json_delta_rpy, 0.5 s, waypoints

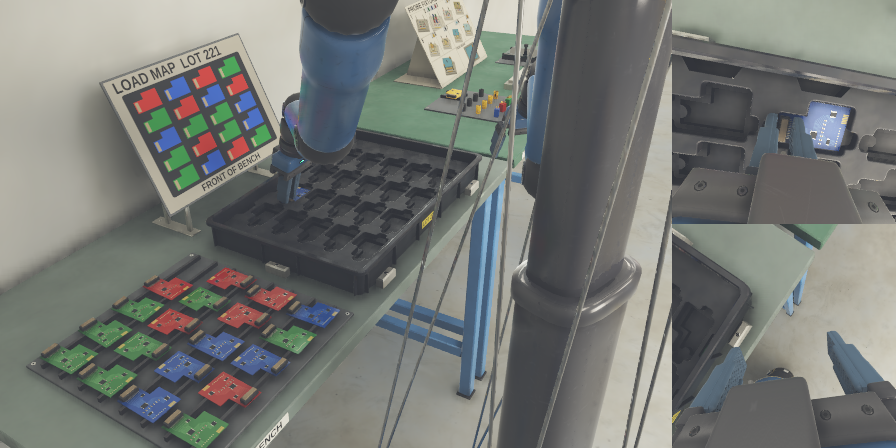R 341 -474 114, 39 -20 -90, -45 -89 0, 94. L 626 -14 45, 25 9 -96, 32 -95 0, 17. Base. Camera -479 665 729, 69 -51 -51, -62 -79 -4

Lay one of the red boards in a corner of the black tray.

{"right": {"position": {"x": -0.1, "y": -0.1, "z": 0.1}}, "left": {"position": {"x": -5.8, "y": 35.4, "z": 41.0}, "rotation": {"roll": 0.0, "pitch": -0.1, "yaw": -8.9}, "grip": 0.26}}
